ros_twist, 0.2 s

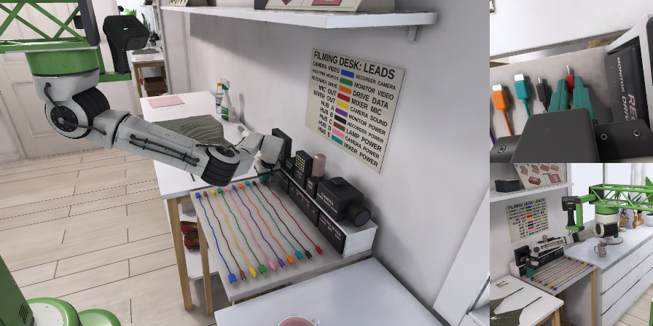R 921 182 819, 5 42 -91, 100 -1 5, 11. Base. Camera 473 -799 1492, 30 82 -48, 94 -35 -1

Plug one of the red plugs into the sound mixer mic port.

twist: {linear: {x: -0.011, y: -0.017, z: 0.068}, angular: {x: 0.02, y: 0.05, z: -0.13}}
gripper: {position: 0.000}
cmd_vel: {linear: {x: 0.000, y: 0.000}, angular: {z: 0.00}}
